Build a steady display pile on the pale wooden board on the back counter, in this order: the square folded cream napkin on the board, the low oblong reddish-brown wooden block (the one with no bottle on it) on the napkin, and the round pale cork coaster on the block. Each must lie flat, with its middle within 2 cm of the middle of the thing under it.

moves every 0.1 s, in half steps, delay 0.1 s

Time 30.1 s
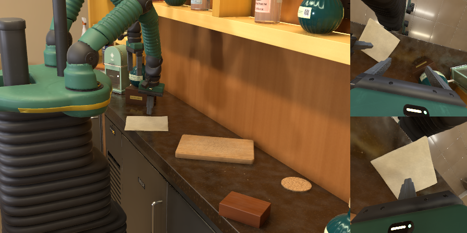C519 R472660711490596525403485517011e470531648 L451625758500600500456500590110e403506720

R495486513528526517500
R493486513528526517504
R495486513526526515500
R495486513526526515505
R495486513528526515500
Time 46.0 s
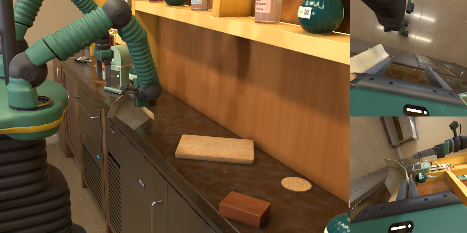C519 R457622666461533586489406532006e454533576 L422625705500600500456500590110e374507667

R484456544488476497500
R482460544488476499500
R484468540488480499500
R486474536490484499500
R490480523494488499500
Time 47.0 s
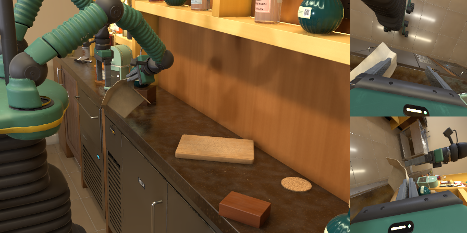C519 R453612679444545570479411540006e447533588 L422625705500600500456500590110e374507667

hold
hold
hold
R499496494
hold
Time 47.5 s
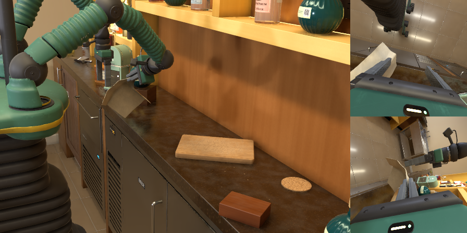C519 R453612679444545570479411540006e447533588 L422625705500600500456500590110e374507667

hold
hold
B500499500
B504495500
B511488500
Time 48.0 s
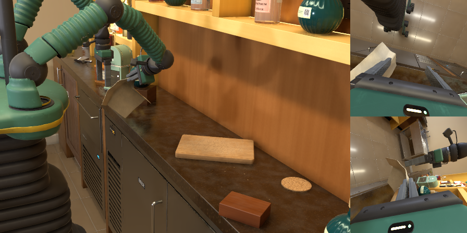C519 R453612679444545570479411540006e448533587 L422625705500600500456500590110e375507667

B518479500
R511500491500500502500 B525471500
B532464501
B537459501
B540455500
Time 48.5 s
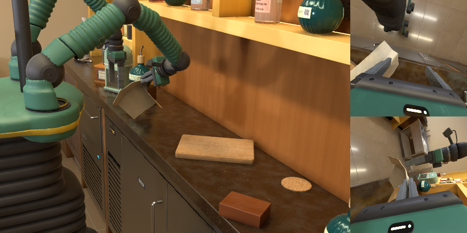C519 R474612671444545569479411540006e469533579 L443625696500600500455500590110e395506658

B543453500
B544452500
B542453500
B540455501
B537459501
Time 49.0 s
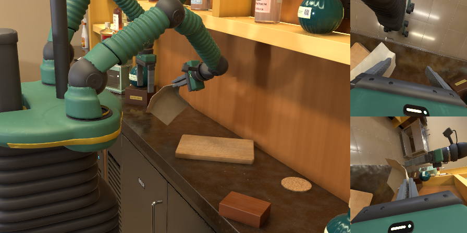C519 R507612658443544569479411540006e501533567 L476625684500600500455500589110e427507646

B532465500
B526472500
B519479500
B511487500
hold
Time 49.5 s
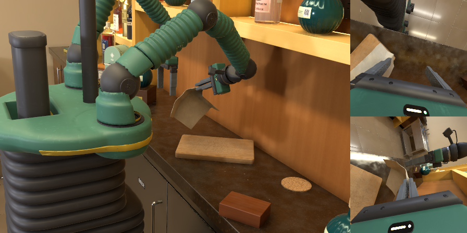C519 R525612650443544570479411540006e518533560 L494625676499600500455499589110e444506639

hold
hold
hold
hold
hold
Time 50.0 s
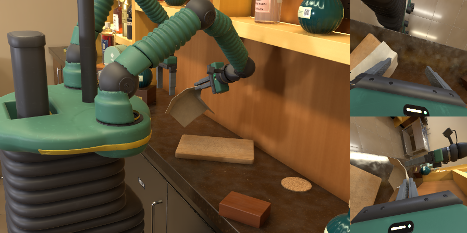C519 R523612652444545569479411540006e518533560 L492625677500600500455500589110e445507639

hold
hold
hold
hold
R500500496
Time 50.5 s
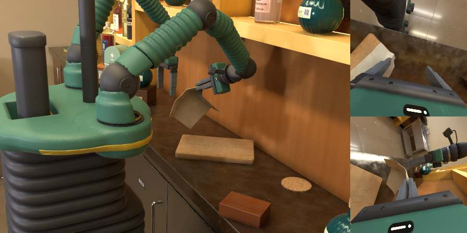C519 R524612651443545569479411540006e518533560 L493625677500600500455500589110e445507639

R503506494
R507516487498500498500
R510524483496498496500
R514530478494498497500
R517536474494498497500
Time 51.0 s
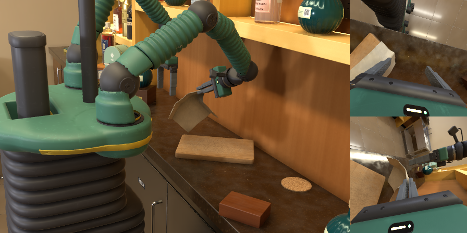C519 R526617648443547567477412542006e520535560 L493625677500600500455500589110e445507639

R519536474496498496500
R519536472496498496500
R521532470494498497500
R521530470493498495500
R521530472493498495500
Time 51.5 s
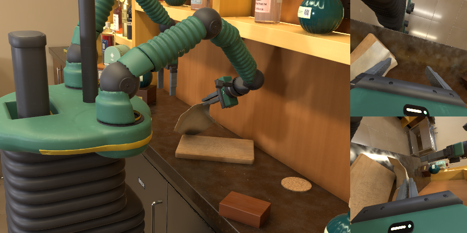C519 R532627641444553564473415546006e523540561 L493625677500600500455500589110e445507639

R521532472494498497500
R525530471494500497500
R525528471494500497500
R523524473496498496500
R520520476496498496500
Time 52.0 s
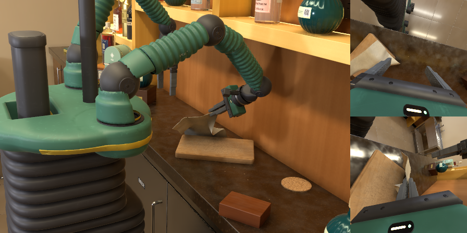C519 R539635635445558560470419550006e526545561 L493625677500600500455500589110e445507639

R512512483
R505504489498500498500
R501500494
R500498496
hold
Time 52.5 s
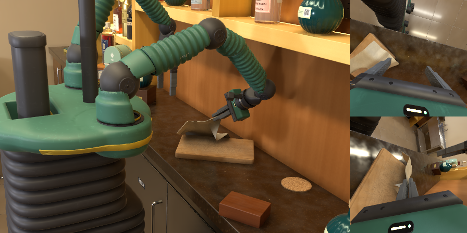C519 R541638632445559559469420552006e526547561 L493625677500600500455500589110e445507639

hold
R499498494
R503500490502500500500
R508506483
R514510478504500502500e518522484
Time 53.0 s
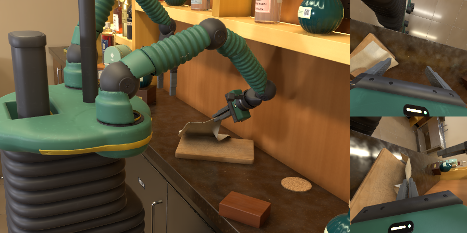C519 R542638631445559559469420551006e527547560 L493625677500600500455500589110e445507639

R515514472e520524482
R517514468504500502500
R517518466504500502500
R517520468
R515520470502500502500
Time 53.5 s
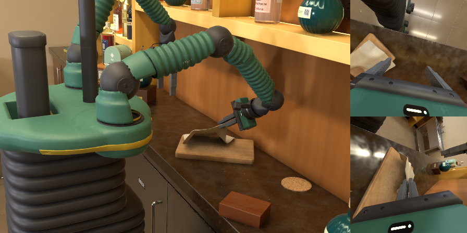C519 R546644623444556561470418549006e532553555 L493625677500600500455500589110e445506639

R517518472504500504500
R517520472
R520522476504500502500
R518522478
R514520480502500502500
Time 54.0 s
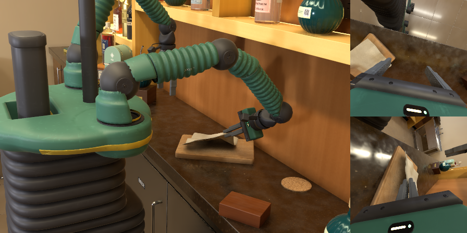C519 R552650617443553562472416546006e535562552 L493625677500600500455500589110e445506639

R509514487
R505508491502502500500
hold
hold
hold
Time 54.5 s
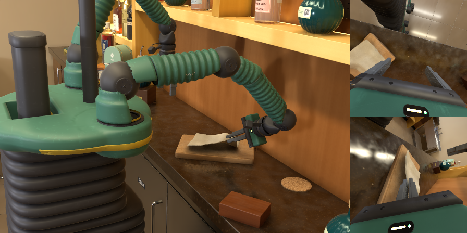C519 R553652615443552563473415545006e536565551 L493625677500600500455500589110e445506639

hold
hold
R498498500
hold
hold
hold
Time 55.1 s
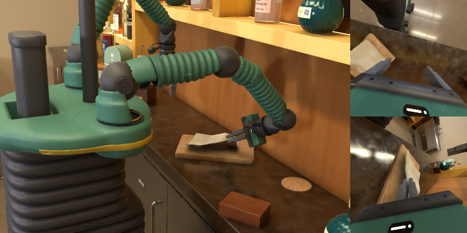C519 R553652616443552563473415545006e536565551 L493625677500600500455500589110e445506639

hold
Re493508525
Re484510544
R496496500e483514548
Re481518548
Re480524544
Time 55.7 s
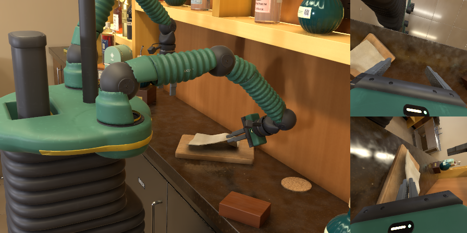C519 R553652615443552563473415545006e532567560 L493625677500600500455500589110e445507639

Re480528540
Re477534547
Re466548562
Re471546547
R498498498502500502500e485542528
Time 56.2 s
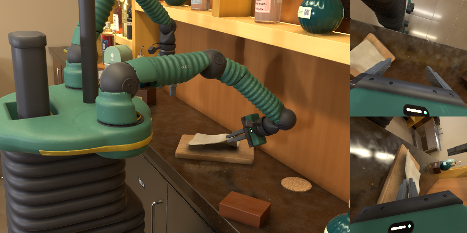C519 R553652615443552563473415545006e528571568 L493625677500600500455500589110e445507639

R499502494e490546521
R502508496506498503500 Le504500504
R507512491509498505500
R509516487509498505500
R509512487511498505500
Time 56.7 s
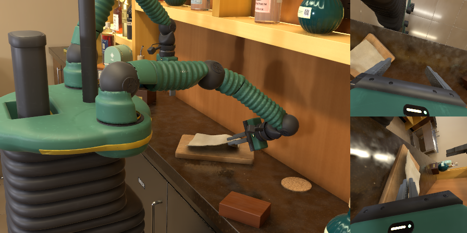C519 R555655614440547564475412541006e529581567 L493625677500600500455500589110e445506639

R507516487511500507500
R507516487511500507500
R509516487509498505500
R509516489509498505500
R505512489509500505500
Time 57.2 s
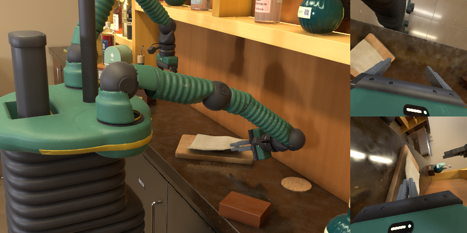C519 R557660612435538566479408533006e533597553 L493625677500600500455500589110e445506639

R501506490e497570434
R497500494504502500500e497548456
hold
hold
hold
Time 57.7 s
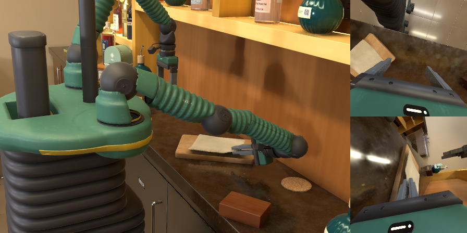C519 R558661611436535568480407530006e532608543 L493625677500600500455500589110e445506639

R494496499500500500514
R496496498500500500512
R496496496
hold
hold
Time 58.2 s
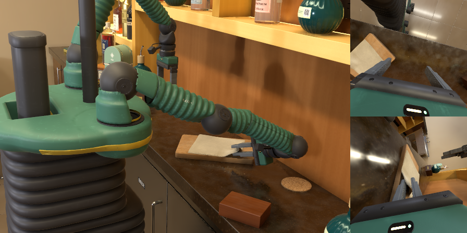C519 R558662611436535568481407530018e532607543 L493625677500600500455500589110e445506639

R500496496498502500500e503490508
R507496491498504498500e506472519
R512496485496508496500e512444541
R510494479494510497500e507428550
R505492475492512497500e506432542
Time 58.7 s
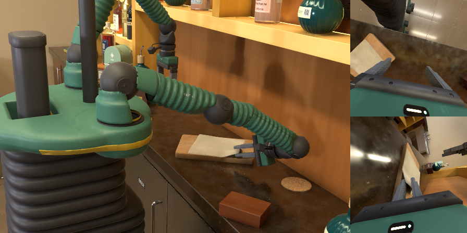C519 R561662608440538570481408533018e534597551 L493625677500600500455500589110e445507639

R505490475492512497506
R505490475492512497500
R505490475491510495507
R505490473491510495500
R501492476492510497500
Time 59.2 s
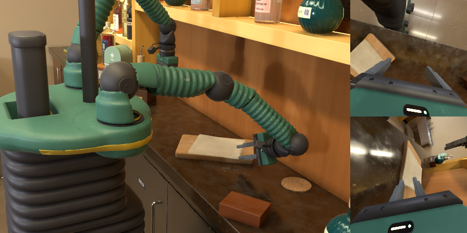C519 R563660602449545574482411542029e534583557 L493625677500600500455500589110e445506639

R500492482494508499500
R499492490
R499494494498502500500
hold
hold
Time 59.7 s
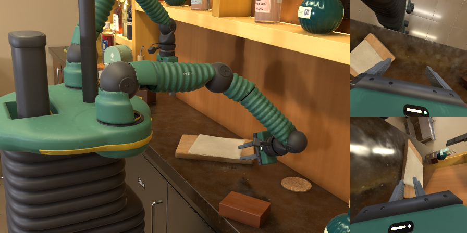C519 R563659599453547574484412546029e534579559 L493625677500600500455500589110e445506639

R498496498500502498500
R499494494500506498500
R501492488498514500500
R504488481496522500500
R505484475496528500500
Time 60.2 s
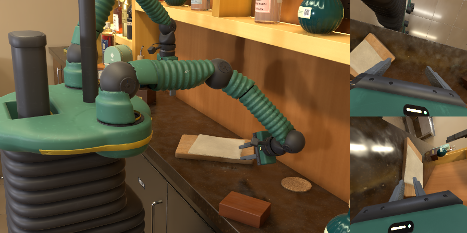C519 R564658597461549578488413548029e533574561 L493625677500600500455500589110e445506639

R507482469496534498500
R506482465496538498500
R508482461496538500504
R508482459496538500500
R508482457496538500508
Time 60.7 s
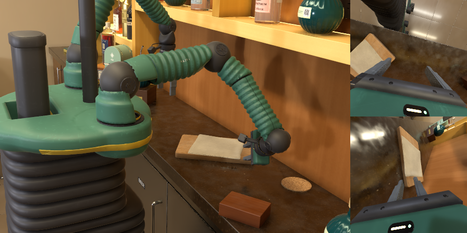C519 R567654588489552585505415553033e531562562 L493625677500600500455500589110e445506639

R505484455496538498500
R505486451498538498508
R503486449498538500500e494474497
R501488448496538500509
R500490446496538500500
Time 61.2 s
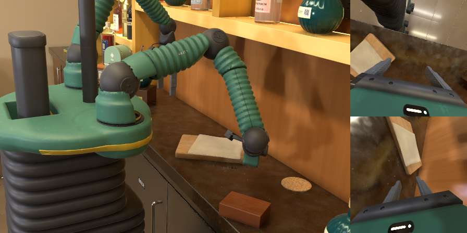C519 R568651575519555582523417550058e529553561 L493625677500600500455500589110e445507639

R500490446496540498508
R500490442496540498500
R498490440494538501508
R498490440492538503500e488478503
R496494442490538503508
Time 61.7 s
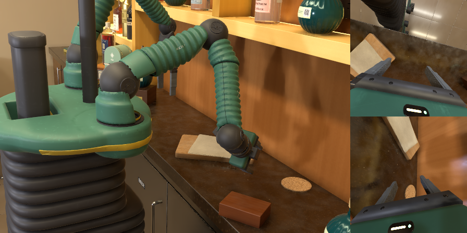C519 R568649560546558567540419543074e527546559 L493625677500600500455500589110e445507639

R496496442488536503500
R494500442485534506508
R492502443477526512500
R488502443474518517508
R484504445470506521500e466468520
